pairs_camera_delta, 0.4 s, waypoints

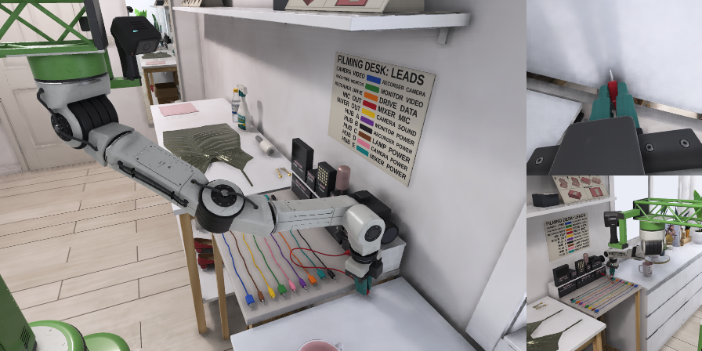R 275 306 863, 16 84 52, -73 45 -51, 11. Base. Camera 1492, -1 -88 -48

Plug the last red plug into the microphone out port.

position x=-29 y=-62 z=-23 rotation rx=-8.4 ry=-6.5 rz=-10.8 grip=-11 | base forward=+0 left=+0 turn_left=+0.0
